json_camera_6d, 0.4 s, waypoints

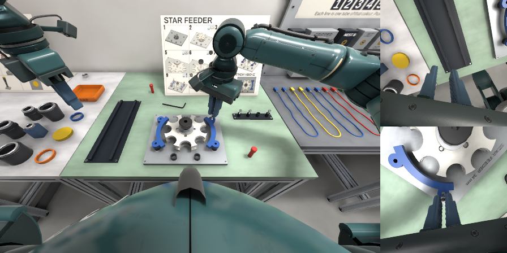R 77 -49 440, -3 65 76, -77 -50 40, 8. L -290 -61 333, 1 67 75, 82 42 -38, 22. Base. Head 0 49. Camera 370, 0 -66 -75
{"right": {"position": [0.077, -0.049, 0.440], "rotation": [-0.640, 0.571, -0.514, -0.768, -0.498, 0.404], "gripper": 0.008}, "left": {"position": [-0.290, -0.061, 0.333], "rotation": [0.570, -0.615, 0.545, 0.822, 0.422, -0.384], "gripper": 0.022}, "base": [0.000, 0.000, 0.000], "head": [0.001, 0.850]}

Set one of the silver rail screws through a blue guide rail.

{"right": {"position": [0.077, -0.043, 0.447], "rotation": [-0.641, 0.571, -0.513, -0.767, -0.498, 0.404], "gripper": 0.000}, "left": {"position": [-0.290, -0.061, 0.333], "rotation": [0.570, -0.615, 0.545, 0.822, 0.422, -0.384], "gripper": 0.022}, "base": [0.000, 0.000, 0.000], "head": [-0.001, 0.848]}
